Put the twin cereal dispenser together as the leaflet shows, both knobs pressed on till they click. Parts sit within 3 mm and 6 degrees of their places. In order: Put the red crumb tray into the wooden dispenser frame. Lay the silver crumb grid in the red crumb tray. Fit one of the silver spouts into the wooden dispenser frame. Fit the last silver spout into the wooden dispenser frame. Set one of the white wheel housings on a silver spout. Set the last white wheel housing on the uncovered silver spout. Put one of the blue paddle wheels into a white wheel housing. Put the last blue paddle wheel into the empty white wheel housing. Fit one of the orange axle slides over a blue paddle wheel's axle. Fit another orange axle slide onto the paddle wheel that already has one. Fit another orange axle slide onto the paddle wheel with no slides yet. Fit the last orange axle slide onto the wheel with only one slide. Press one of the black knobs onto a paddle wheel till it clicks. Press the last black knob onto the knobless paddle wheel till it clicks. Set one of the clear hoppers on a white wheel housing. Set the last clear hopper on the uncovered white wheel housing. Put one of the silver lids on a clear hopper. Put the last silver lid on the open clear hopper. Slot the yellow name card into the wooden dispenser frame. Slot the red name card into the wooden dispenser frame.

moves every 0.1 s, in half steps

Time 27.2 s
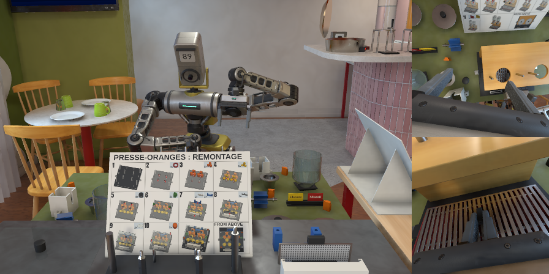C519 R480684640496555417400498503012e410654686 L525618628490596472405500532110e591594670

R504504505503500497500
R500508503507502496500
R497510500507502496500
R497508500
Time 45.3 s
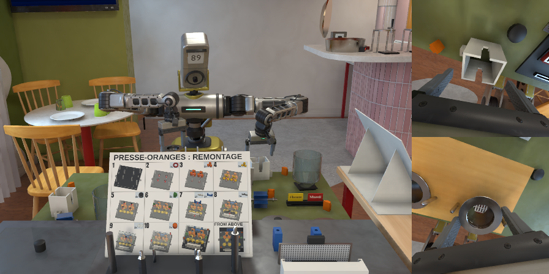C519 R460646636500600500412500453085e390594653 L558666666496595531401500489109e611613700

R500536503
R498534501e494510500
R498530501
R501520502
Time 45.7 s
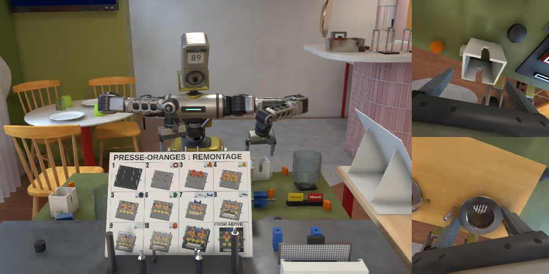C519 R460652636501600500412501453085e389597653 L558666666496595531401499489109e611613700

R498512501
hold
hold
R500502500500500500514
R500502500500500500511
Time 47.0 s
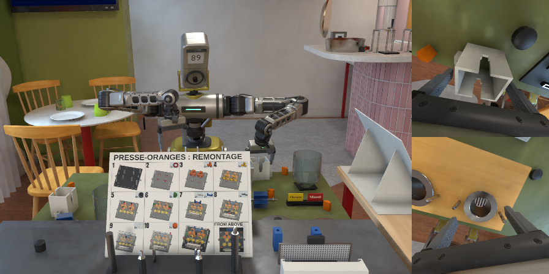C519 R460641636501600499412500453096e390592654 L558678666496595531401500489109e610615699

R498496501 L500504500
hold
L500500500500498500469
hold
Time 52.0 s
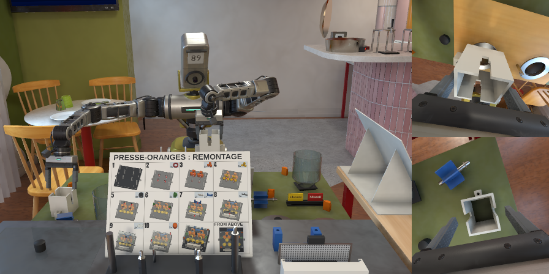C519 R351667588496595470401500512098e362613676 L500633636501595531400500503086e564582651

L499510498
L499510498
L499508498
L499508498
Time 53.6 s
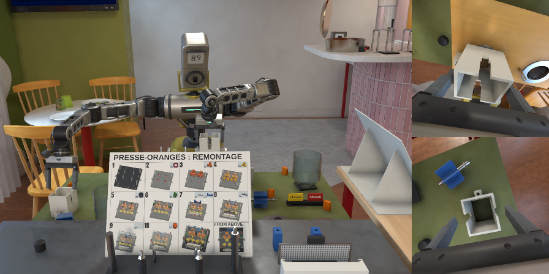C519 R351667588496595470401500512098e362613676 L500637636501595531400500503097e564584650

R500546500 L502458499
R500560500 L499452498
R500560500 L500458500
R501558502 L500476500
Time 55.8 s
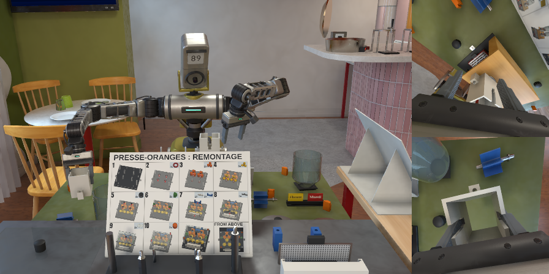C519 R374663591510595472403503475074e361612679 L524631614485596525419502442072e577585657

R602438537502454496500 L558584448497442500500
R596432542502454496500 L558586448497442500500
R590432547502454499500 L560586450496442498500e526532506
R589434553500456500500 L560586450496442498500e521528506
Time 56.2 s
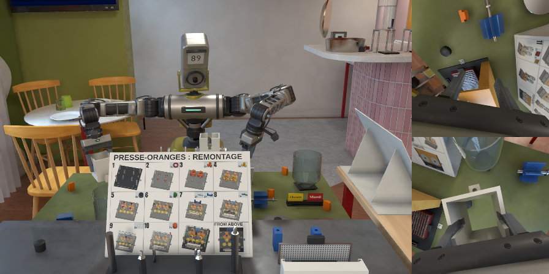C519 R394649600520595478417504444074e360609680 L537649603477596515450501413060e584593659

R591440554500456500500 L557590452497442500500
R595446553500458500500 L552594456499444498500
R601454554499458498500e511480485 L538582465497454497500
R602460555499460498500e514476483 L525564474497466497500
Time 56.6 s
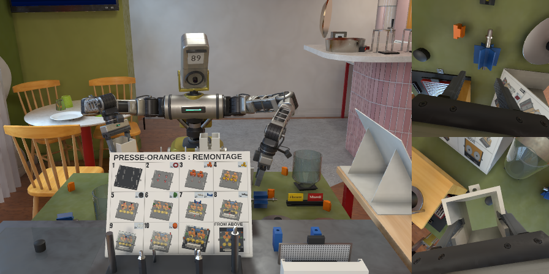C519 R414638611526595484438503422074e362605678 L548668594474597504488501401060e587600658

R603464557499460498500e519476476 L513534484497480500500
R605466556498462501500e525478468
R606468554497462500500e531476463
R603472554499462498500e537474461
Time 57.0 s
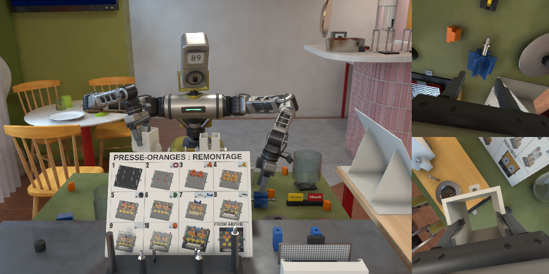C519 R436631623529595490463501407074e367600672 L549673592474597501497500400060e587602658

R602482555499460498500e540480458
R598494554499460498500e543484458
R581512544499464498500e537492463
R557524530499472498500
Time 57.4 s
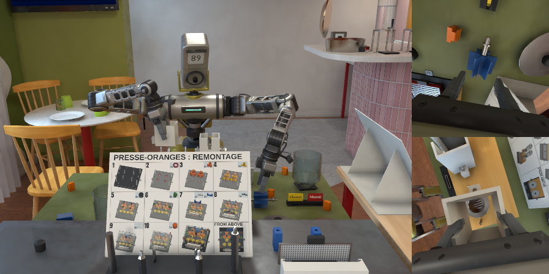C519 R456630634531595497490501400074e375596664 L549673592474597500497500400060e587602658

R530520517499484498500
hold
hold
hold
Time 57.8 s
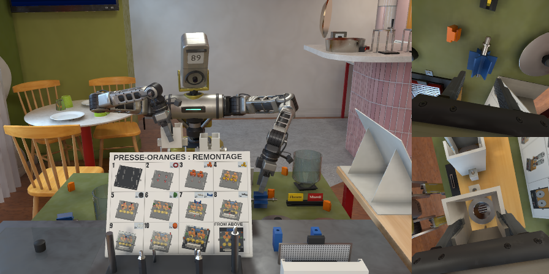C519 R460632636531595499497500400074e377597662 L549673592474597500496500400060e587602658

hold
hold
R499498498
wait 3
R501500502
R504504502501500502500
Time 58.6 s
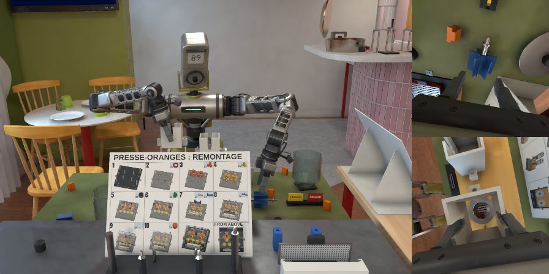C519 R460632636531595499497500400074e377597662 L549673592474597500496500400060e587602658

R504506502
R501510502
R500510500
R500512500
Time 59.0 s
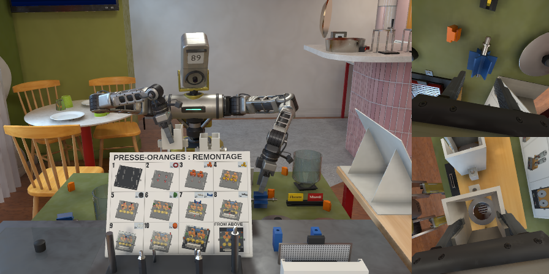C519 R460634636531595500497500400074e378597661 L549673592474597500496499400060e587602658

R501512502
R501510502
R500510500
R500510500
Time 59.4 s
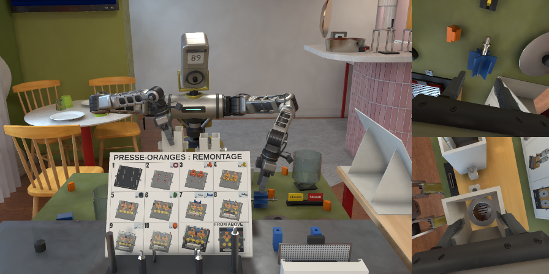C519 R460637636531595500497501400074e377599661 L549673592474597500496499400060e587602658

R500510500
R500510500
R500510500
R500510500
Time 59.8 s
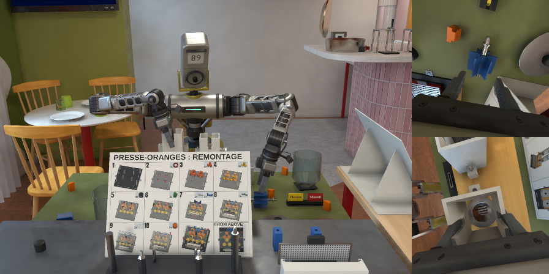C519 R460639636531595500497501400074e377600661 L549673592474597500496500400060e587602658

R500510500
R500510500
R500510500
R500510500
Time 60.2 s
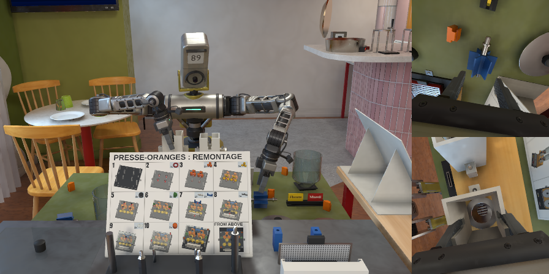C519 R460641636531595500497501400074e377601661 L549673592474597500496500400060e587602658

R500510500
R500510500
R500510500
R500510500
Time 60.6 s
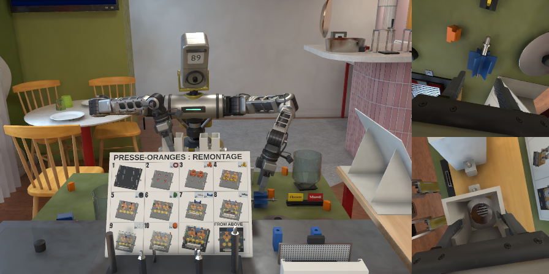C519 R460644636531595500497501400074e377602661 L549673592474597500496500400060e587602658

R500508500
hold
hold
R500504500500500500514
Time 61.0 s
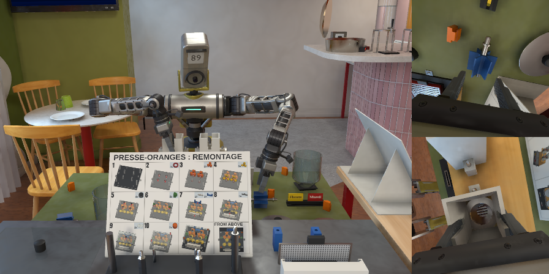C519 R460644636530595499497500400074e377602660 L549672592474597500496499400060e587602658

R500498500500500500512 L500502500
R500476500 L501516502
R498454501e504474505 L504532502
R498442501 L504540502
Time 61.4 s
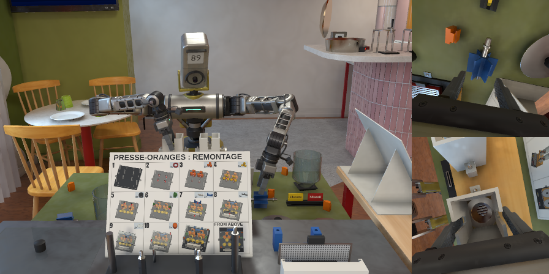C519 R460640636530595499497500400086e377600661 L549676592474597501496500400060e587604658

R500438500 L503536500
R502444499 L500522500
R500454500
R500474500 L500500500
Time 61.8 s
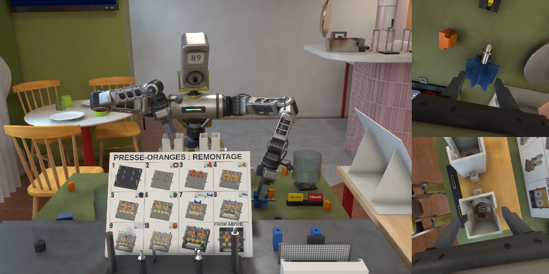C519 R460628636530595499497500400086e379595661 L550681592474597501496500400060e587606657

R500492500
hold
L500500500500500500468
R500500500
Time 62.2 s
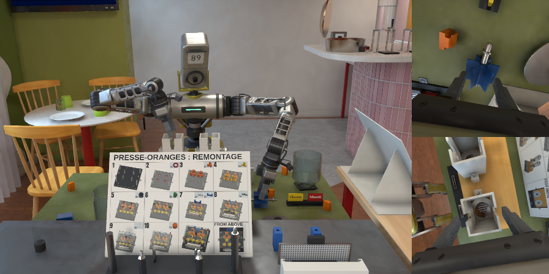C519 R460627636530595499497500400086e379595661 L550681593474597500496499400040e587606657

hold
hold
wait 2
R469488482497498505500 L498482501
R436480465495498512500 L497460503500504500500
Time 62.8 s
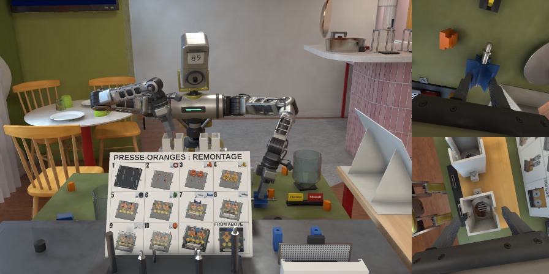C519 R458626635529596499498499400086e378594662 L550680593474597501496500400036e587605657

R412490451493498514500e474500525 L497430503500524500500e494470502
R401514445493498516493e469510526 L500414506502548499500
R397534440493498516500e470520523 L500404503502560499500
R401546439493496516486e473524520 L500406503500562500500
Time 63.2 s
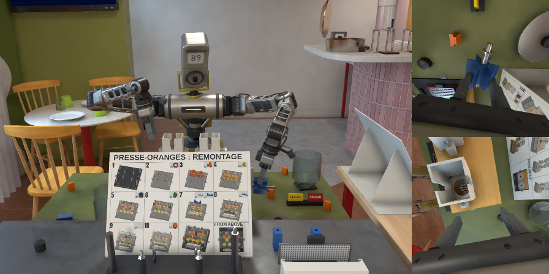C519 R438628623518598494500494400079e372596667 L550663593476597508468500405036e585599657

R406554438490496516500 L497412505501562502500
R410558437489498517485 L495420510501562502500
R415564433487498516500 L492432512502562499500
R421572431484498516486 L489444515502560499500
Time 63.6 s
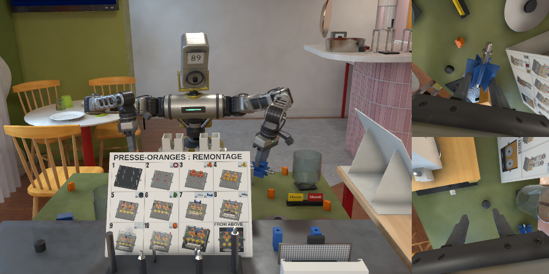C519 R419640610507599488503487401050e368602669 L549646595482597518429500429036e579594654

R424578428484496516500 L484452516501560502500
R428578427484496516486 L486458517501562502500e475480489
R427574426484498516500 L486462517503562500500e475478495
R427570426482498515500 L486462517502562499500e476478494
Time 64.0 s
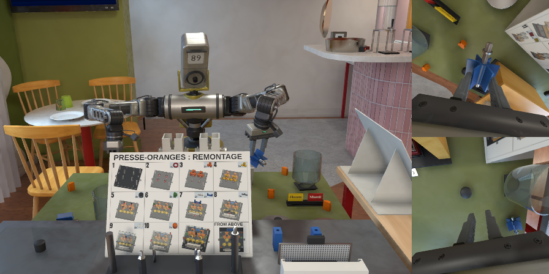C519 R403656595497597477507478403022e367609669 L545636599491596526406500467036e574590653

R424560426482496515500 L484462516502562499500e478482495
R423548424479496515500 L482464515501562502500e479484494
R416536422478496514500 L480468517501560502500e480476501
R411528423476496515503 L477470519500560500500e481468506
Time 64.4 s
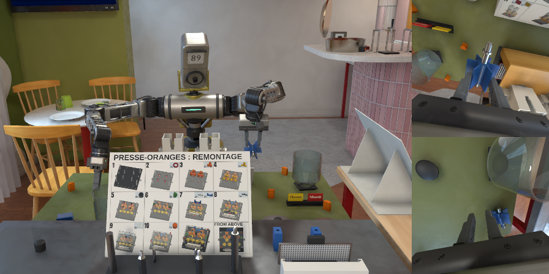C519 R385667579487593464513466407022e369613667 L542629602503596528401500512036e570586652

R411526426476496515500 L474470519502562499500e481468508
R417528429475494513496 L471472519502562499500e479466510
R431530440478496511500 L471476519500560500500e485470510
R451528455484496509500 L471476519500560500500e489474512
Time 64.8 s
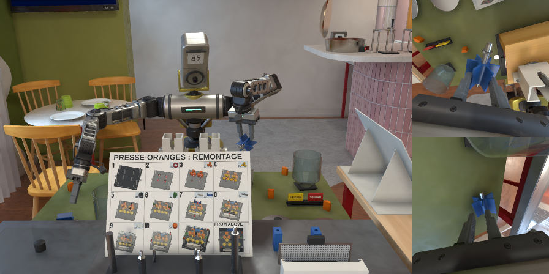C519 R368673565480584450520453414021e371618664 L536623606516596523416501554036e566579654

R475516474490498506500 L473476518500562500500e486470514
L473476518500562500500e487470516
L471476519500562500500e492478512
R502500499499500498500 L472478516500560500500e492476515
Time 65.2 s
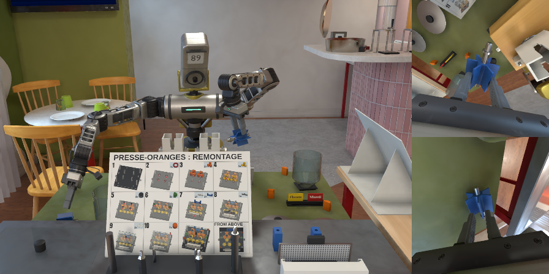C519 R364675562478581446522450416021e372620663 L530618610525596514449501586036e564573657

R502500499 L470478517501560502500e490472519
L470476517501562502500e494476518
L470474517500562500500
L470476517500560500500e496480517
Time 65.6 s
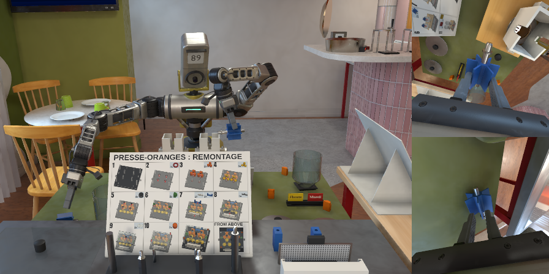C519 R364675562479581446521450416021e372620663 L524613614528596502492500600036e562568660

L469476519500560500500e494474524
L467478520500562500500e498480520
L467482520500562500500e505492512
L468488521501560502500e511498507
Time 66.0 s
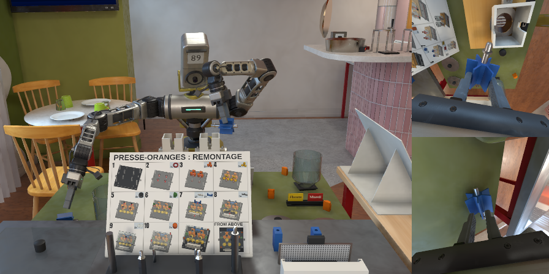C519 R364675562479581446521450416021e372620663 L517609618526596489537501593036e562565664

L470496523501560502500e515502506
L471504525501562502500e518506506
L471510527501562502500e518510503
L471512530501560502500e518510500
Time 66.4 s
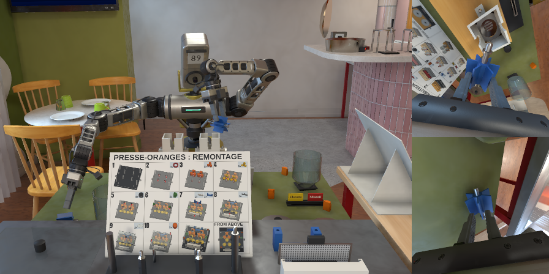C519 R364675562479581446521450416021e372620663 L511609623518596480574500567036e566566665

L469512529501560502500e516510497
L469512529501562502500e515512496
L469514529501562502500e513514494
L472516529503560500500e512516492
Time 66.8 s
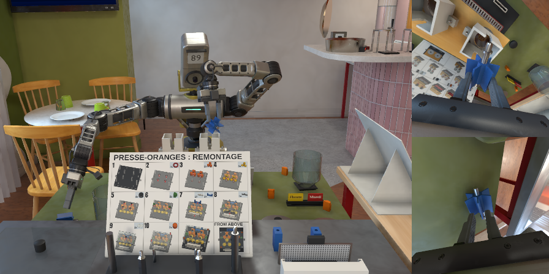C519 R364675562479581446521450416021e372620663 L504612630507596474596501528036e569568664

L475514526502552499500
L478512521500542500500
L488508510501526502500
hold
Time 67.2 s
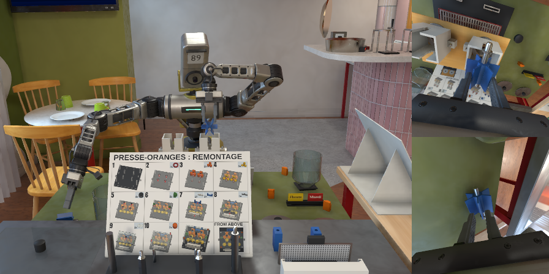C519 R364675562479581446521450416021e372620663 L500615634499597474600500497036e571571663

L500500500
hold
L500502500499500498500
L500514500
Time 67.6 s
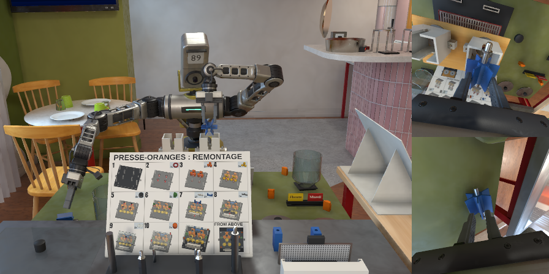C519 R364675562479581446521450416021e372620663 L500615634499597474600500496036e571571663

L500528500499498498500
L501538502
L501540502e502508496
L501540502
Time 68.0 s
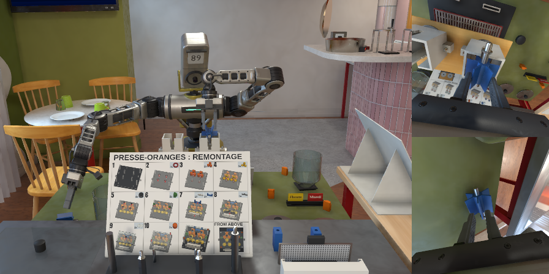C519 R364675562479581446521450416021e372620663 L500623634500597474600500497036e571573661

L501540502
L501538502
L500534500
L500532500
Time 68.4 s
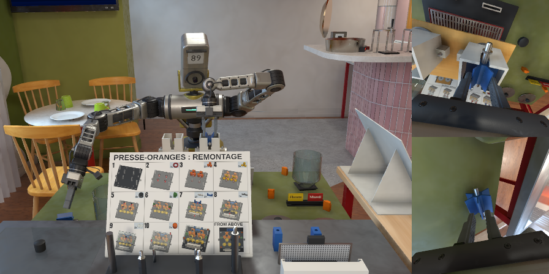C519 R364675562479581446521450416021e372620663 L500631634500597474600500497036e572576659

L498530501
L499526498
L499520498
L500512500e496496501
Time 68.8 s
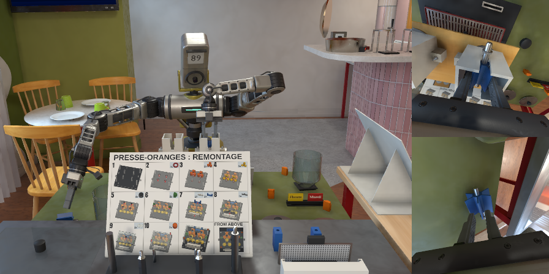C519 R364675562479581446521450416021e372620663 L500636634500597474600500497036e572578658

Le497494503
hold
hold
L500502500499500498515
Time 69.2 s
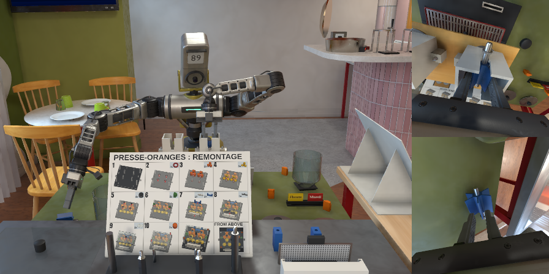C519 R364675562479581446521450416021e372620663 L500636634500597474600500497038e571577658

L500502500499500498506
R500504497 L500498500500500500500
R497514490 L500478500
R493524482 L500458500
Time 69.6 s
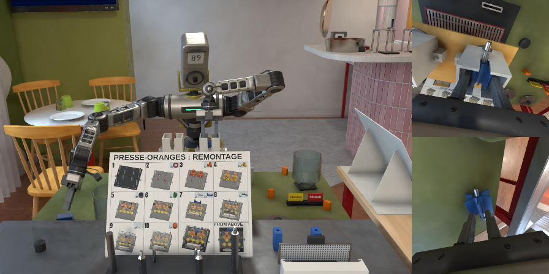C519 R364677561479581446521450416021e373620662 L500633634500596474600499497042e571577658

R492528481 L499452498
R493526482 L502460499
R497516490 L500476500
hold
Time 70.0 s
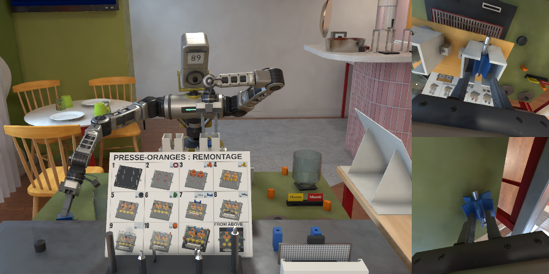C519 R363681558479581446521450416021e377624658 L500627634500596474600499497042e571575660

L500500500
R499500498501500502479
hold
hold
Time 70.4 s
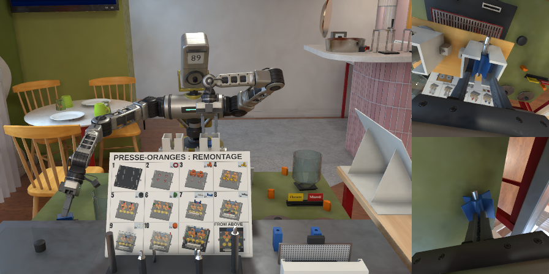C519 R363681557478582446522450416003e378624658 L500627634500596474600499497042e571575660

hold
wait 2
R500480500 L520484499
R504462507502504499500 L544468497
R523454536506518498500 L564456498e549504537
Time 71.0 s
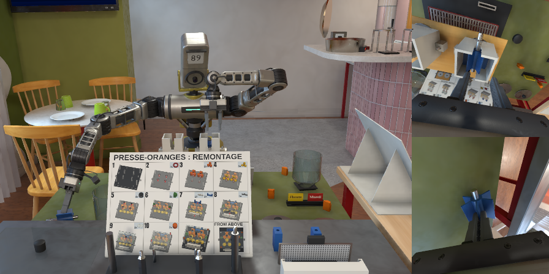C519 R363676559477582448519451415003e377622659 L506622634500596474600499497042e575575662

R542460569510534497500e465458530 L570454499e552504543
R555474590512544495500e468464530 L559460502
R561488600513548494500e478474524 L544470502e518502519
R564498603514548491500e484484519 L523484502e513504512
